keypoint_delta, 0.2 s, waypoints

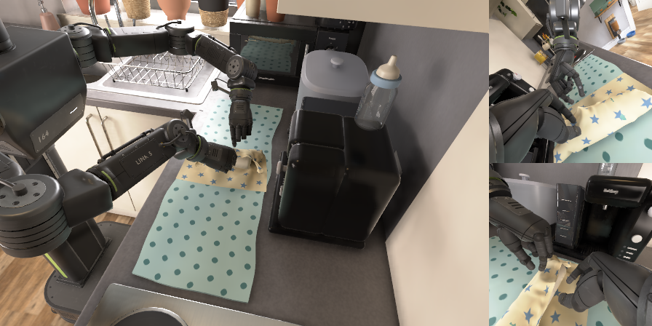R -36 547 587, 9 84 54, 98 1 -19, 10, tips 13 23 104, 13 55 105, 5 36 63, -8 34 55, -18 33 50. L -12 537 654, -2 99 -14, -1 14 99, 1, tips 13 -29 105, 13 -50 106, 5 -37 62, -8 -34 56, -18 -33 50. Camera 615, 2 69 72, 100 -3 0

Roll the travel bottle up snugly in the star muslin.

R503496513505501500496501502t500500500i500501500m500500500r500500500l500500500 L500500500500501504500499495t500500500i500500500m500500501r500500501l500499500
